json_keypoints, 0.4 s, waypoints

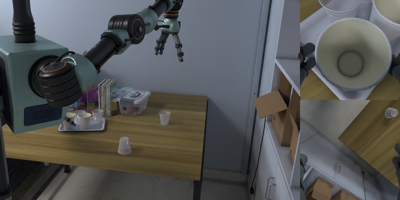R 623 8 564, 0 0 -100, 0 100 0, 126, tips 0 -75 146, 12 74 147, -12 74 147. L 437 720 53, 69 12 -72, 17 -98 0, 102, tips 0 61 146, 12 -59 147, -12 -59 147. Camera -225 -1078 851, 54 77 -33, 82 -56 2
{"right": {"points": [623.1, 8.8, 684.3, 622.8, -64.6, 564.5, 622.8, 81.5, 564.1], "thumb": [0.0, -74.9, 145.6], "index": [11.5, 73.6, 146.7], "middle": [-11.5, 73.6, 146.7]}, "left": {"points": [354.7, 706.0, 139.2, 447.9, 660.2, 53.4, 426.5, 780.6, 53.0], "thumb": [0.0, 60.6, 145.6], "index": [11.5, -58.8, 146.6], "middle": [-11.5, -58.6, 146.9]}}

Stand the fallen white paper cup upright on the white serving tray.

{"right": {"points": [623.1, 8.7, 767.6, 622.9, -64.5, 647.7, 622.9, 81.6, 647.6]}, "left": {"points": [355.0, 706.6, 222.4, 448.1, 660.7, 136.5, 426.7, 781.3, 136.2], "thumb": [0.0, 60.7, 145.7], "index": [11.5, -58.8, 146.9], "middle": [-11.5, -59.1, 146.8]}}
